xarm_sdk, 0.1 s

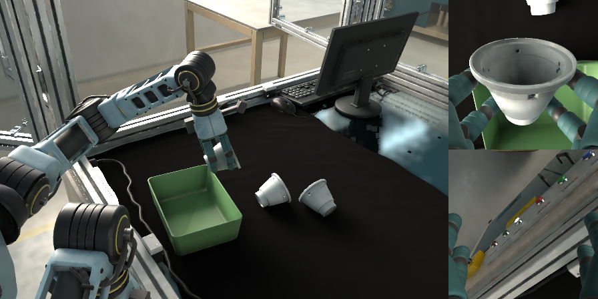R 345 50 120, 0 0 -100, 0 100 0, 112, tips 19 -66 131, 19 66 131, -19 66 131, -19 -66 131. L 388 509 143, 18 10 -98, 47 -88 -1, 61, tips 19 38 131, 19 -39 131, -19 -29 132, -19 28 131. Camera 559 -249 673, -17 82 -55, 98 20 0
right.set_servo_cartesian([344.7, 49.7, 120.1, -179.9, -0.2, -179.9])
right.set_gripper_position(850)
right.move_thumb(18.6, -65.8, 131.2)
right.move_index(18.6, 65.7, 131.2)
right.move_middle(-18.6, 65.7, 131.2)
right.move_ring(-18.6, -65.7, 131.2)
left.set_servo_cartesian([387.5, 508.8, 142.9, -179.6, -12.2, 27.7])
left.set_gripper_position(467)
left.move_thumb(18.6, 38.5, 130.5)
left.move_index(18.6, -39.1, 130.9)
left.move_middle(-18.6, -28.9, 131.7)
left.move_ring(-18.6, 27.8, 131.4)

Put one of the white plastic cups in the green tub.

right.set_servo_cartesian([344.6, 49.9, 120.1, -179.9, -0.1, -179.9])
left.set_servo_cartesian([362.7, 463.9, 136.8, -179.9, -11.5, 34.0])
left.set_gripper_position(355)
left.move_thumb(18.6, 33.1, 130.2)
left.move_index(18.6, -32.7, 131.2)
left.move_middle(-18.6, -20.0, 130.1)
left.move_ring(-18.6, 19.0, 129.6)
